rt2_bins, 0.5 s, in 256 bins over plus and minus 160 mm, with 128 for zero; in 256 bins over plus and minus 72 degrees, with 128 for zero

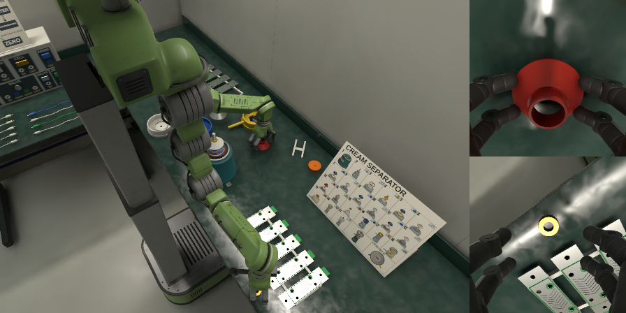R 85 -540 865, 0 0 -100, 57 83 0, 74, tips 19 -45 146, 18 45 146, -18 45 146, -18 -45 147. L 516 7 796, 0 0 -100, 100 9 0, 57, tips 18 37 137, 18 -36 136, -18 -37 136, -18 36 136. Base. Camera -136 -773 1919, 34 54 -77, 83 -55 -2

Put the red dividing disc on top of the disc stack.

0 128 128 128 128 128 128 104 128 128 128 128 128 128 128 128 128 128 128 128 123 128 157 127 129 128 169 128 128 128 128 128 128 128 128 128 128 128 128 128 128 128
